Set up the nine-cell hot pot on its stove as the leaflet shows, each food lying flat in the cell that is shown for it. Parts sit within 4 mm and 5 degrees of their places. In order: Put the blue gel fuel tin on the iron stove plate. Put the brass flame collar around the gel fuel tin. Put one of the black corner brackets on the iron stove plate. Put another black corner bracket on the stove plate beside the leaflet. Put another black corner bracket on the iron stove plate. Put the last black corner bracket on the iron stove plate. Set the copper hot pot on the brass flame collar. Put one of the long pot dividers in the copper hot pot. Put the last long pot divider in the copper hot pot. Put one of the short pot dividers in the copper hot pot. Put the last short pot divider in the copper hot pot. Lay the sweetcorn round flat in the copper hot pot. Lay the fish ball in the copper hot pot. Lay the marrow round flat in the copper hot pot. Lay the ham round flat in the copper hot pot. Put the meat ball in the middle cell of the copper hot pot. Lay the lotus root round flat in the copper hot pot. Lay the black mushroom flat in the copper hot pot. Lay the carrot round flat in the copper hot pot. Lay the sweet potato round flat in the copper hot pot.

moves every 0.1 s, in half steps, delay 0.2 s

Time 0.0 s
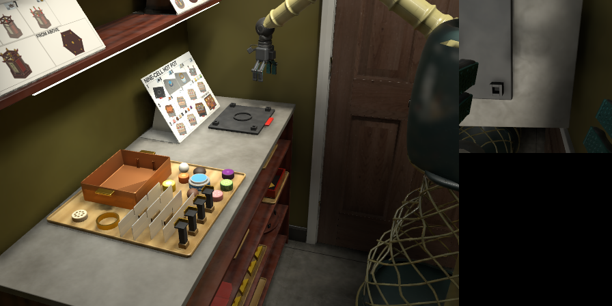C528 R537672748500600500557500582112e620550688

hold
R504498489
R513498473500502500500
R523494451500506500500
R532492429500506500500
R541490415500508500500
R547492411500508500500
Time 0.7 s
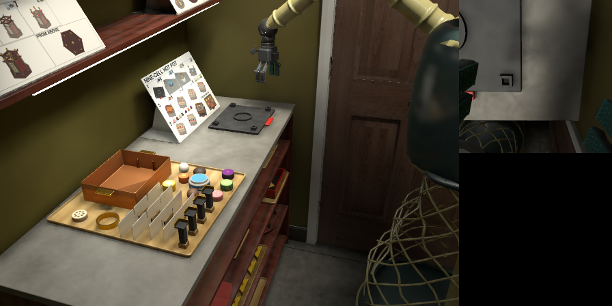C528 R541672740500600500559501580112e621546684

R548494409498508499500
R548494409499508497500
R546494410499508497500e532458457
R546496409498508499500e534458462
R547496411498510499500e536460467
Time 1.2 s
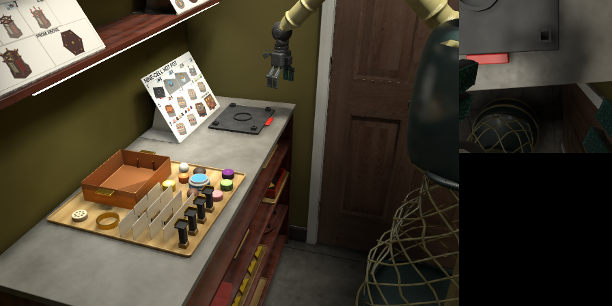C528 R554670715500600500565500576112e627532667

R546494409499508497500e538462468
R544492408499508497500e541462473
R545490406498508499500e541464471
R548490405498508499500e542466474
R545492406498508499500e539470477
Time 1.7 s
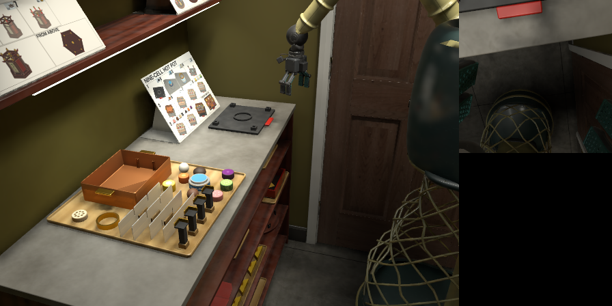C528 R566668690500600500571500570112e637521657

R541494411498508499500e536472484
R540496415498508499500e533478483
R533498431498506499500e527484491
R523498451498504499500e518490498
R511498472e509494499
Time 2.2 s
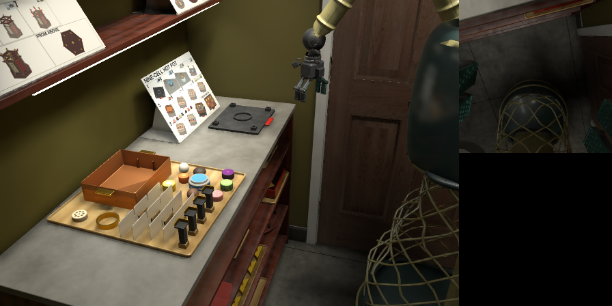C528 R578667666500600500577500564112e648513649

R502500490e502498501
Re500500504
R500500500
hold
B500500502
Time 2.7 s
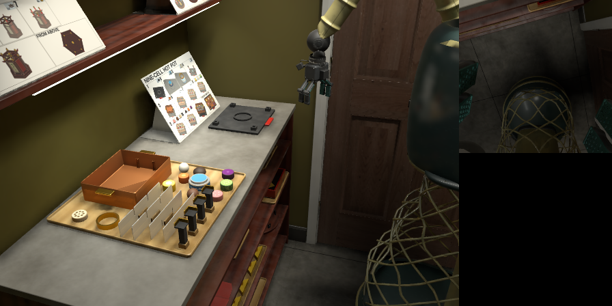C528 R581667661500600500577500563112e650512648

R500500500 B501500506
B501500513
B501500519
B502500525
B503500532
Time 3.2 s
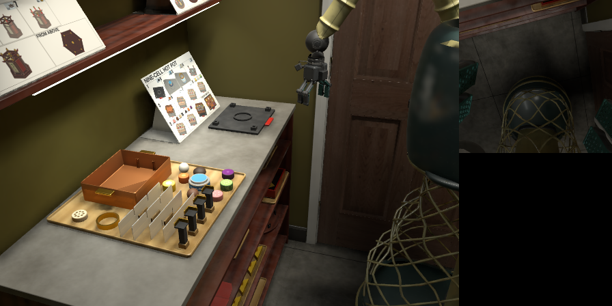C528 R578667658500600499576501565112e649512647

R498500499 B503500538
R499500497 B503500543
B504500548
B505500554
R498500499 B505500559
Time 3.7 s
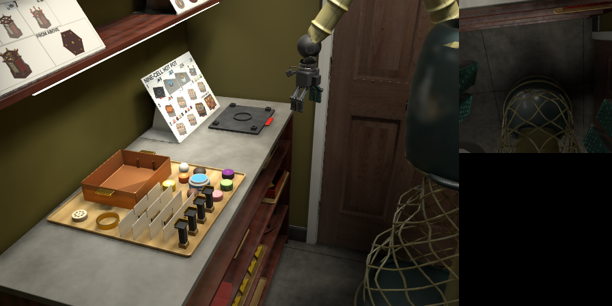C528 R568667641500600499566500575112e640512641

B505500562
B506500567
R501500498 B506500571
B506500574
B506500577
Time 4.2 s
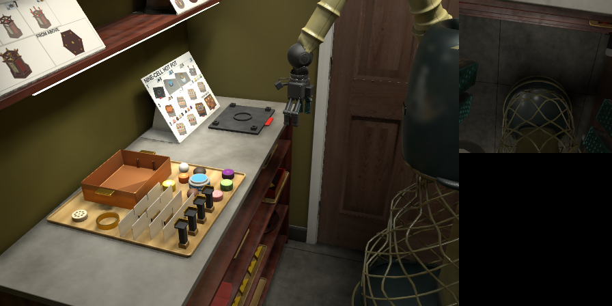C528 R556666610500600499546500589112e626512628

B507501579
B507501581
B507501582
B507501583
B507501584
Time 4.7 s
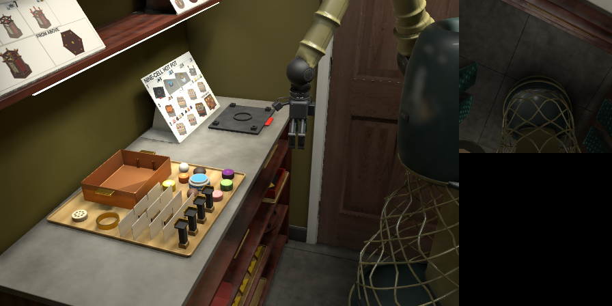C528 R551667568501600500518500598112e614512606

B507501584
B507501583
B507501582
B506501581
B506501579
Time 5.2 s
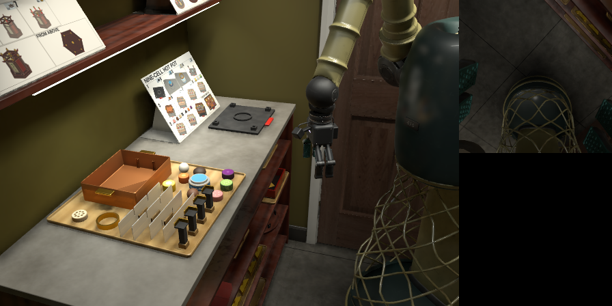C528 R561667524501600500485500599112e608512580

B506501575
B506501574
B506501570
B506501566
B505501562
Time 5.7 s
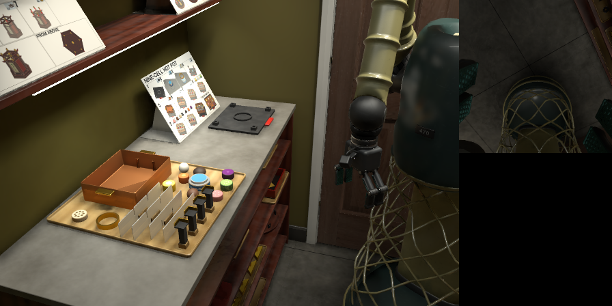C528 R584667485501600500455500589112e612512550

B504501557
B504501553
B504501547
B503500542
R499500502 B503500537
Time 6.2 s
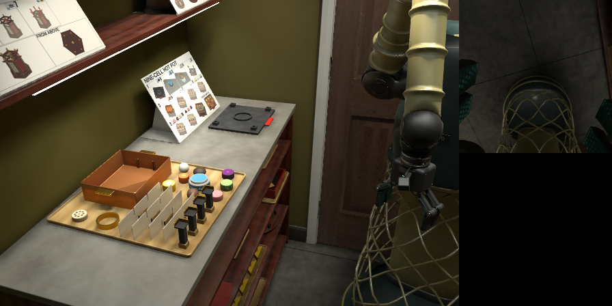C528 R604667466501600500438500578112e617512536

B503500531
B502500525
R498500499 B501500519
B501500512
R499498502 B500500506
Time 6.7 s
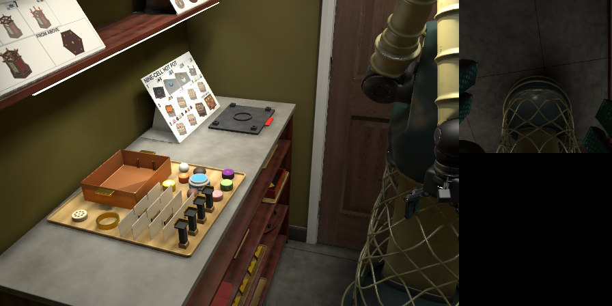C528 R618667456501600500429500570112e623512527

B503500502
R499500502 B510500500
B518500499
B526500498
B534500497
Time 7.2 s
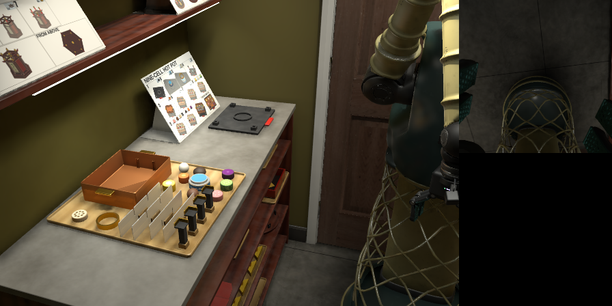C528 R619666453500600500428501569112e623512524

B542500497
B549500498
B555500499
B560500499
B564500500
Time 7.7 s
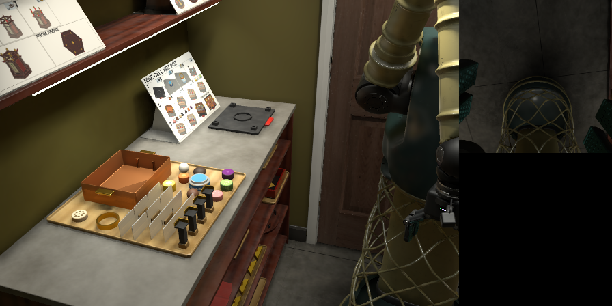C528 R608667433501600500428501569112e614512506

B567500500
B568500500
B569500500
B569500500
B567500500
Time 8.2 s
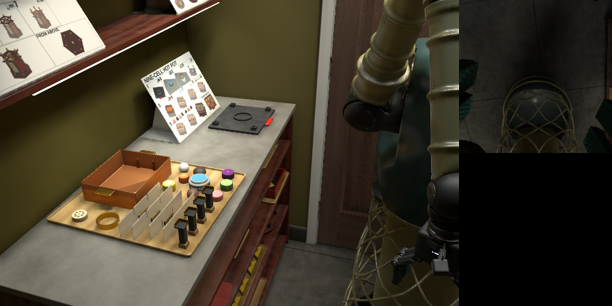C528 R591667401501600500428500569112e597512475

B564500501
B560500501
B554500500
B549500500
B542500500
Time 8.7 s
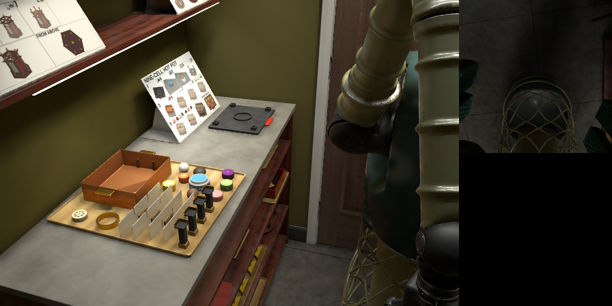C528 R575667369501600500428500569112e580512443

B535500500
B526500500
B517500500
B509500501
B503500500
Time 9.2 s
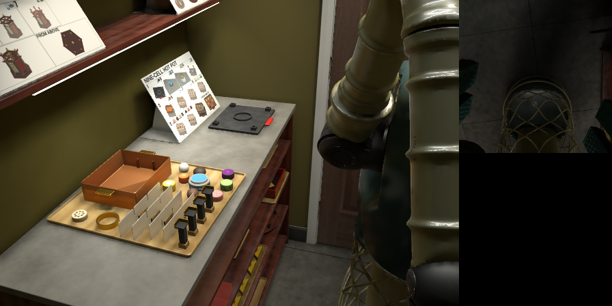C528 R565667352501600500428500569112e570512424

B501500496
B502500490
B504500483
B506500477
R497500501 B507500472
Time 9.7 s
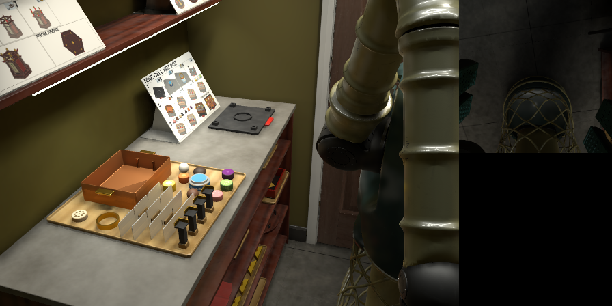C528 R561667352501600500429500571112e568512422

B508500466
B509500460
B511500454
B513499450
R500500500500502500500 B514499445
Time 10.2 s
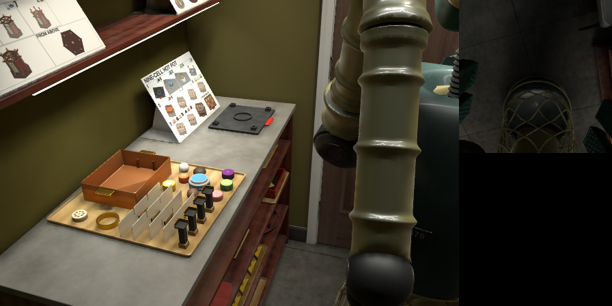C528 R544667357501600500439500579112e559512426

B515499442
R499498502 B516499438
B517499434
B518499430
B518499426
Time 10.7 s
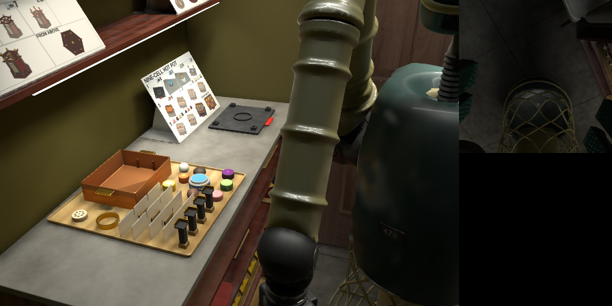C528 R514667372501600500459500591112e546511435

B519498423
B520498422
B520498421
B520498420
B521498418
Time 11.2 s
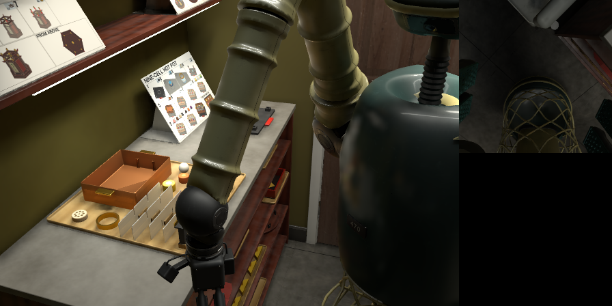C528 R483667400501600500487501599112e531511451

R499500502 B521498417
B521498417
B521498417
B522498416
B521498418
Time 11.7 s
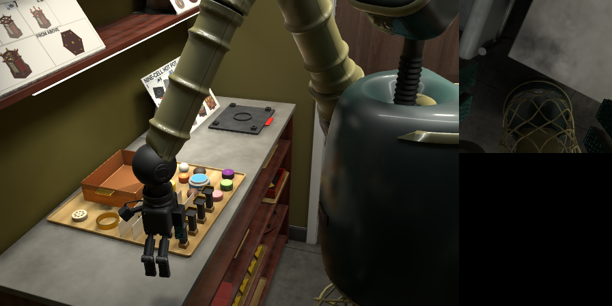C528 R458667440500600499519500598112e520512473

B520498420
B520498420
B520498423
B519498425
R501500498 B518498427
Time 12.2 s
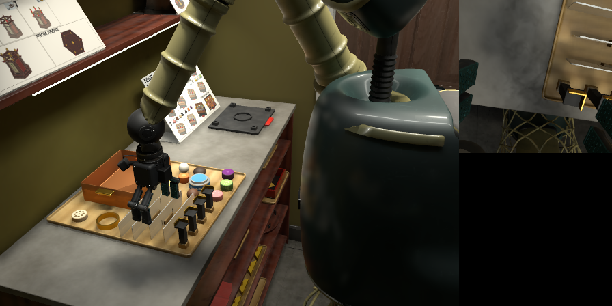C528 R448667485500600499548501588112e518512497

B518498431
B517498434
B515499438
B514499442
B514499445
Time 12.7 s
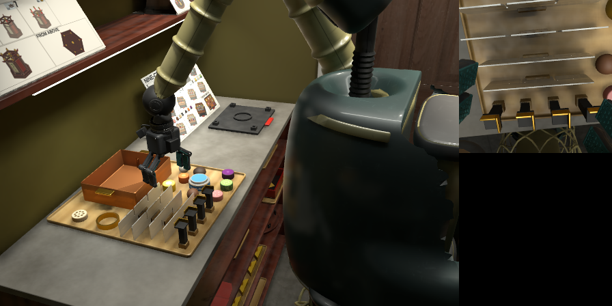C528 R452667528500600499572501570112e522512521

B513499450
B511499455
B510499460
B509499464
R499500497 B507499470
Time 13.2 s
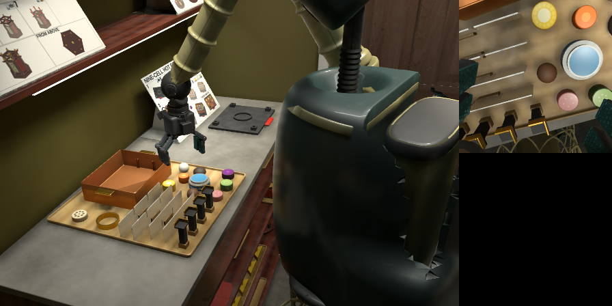C528 R460667552500600499583501556112e527512532

B505499476
B504499481
B503499486
R498498499 B502499492
hold
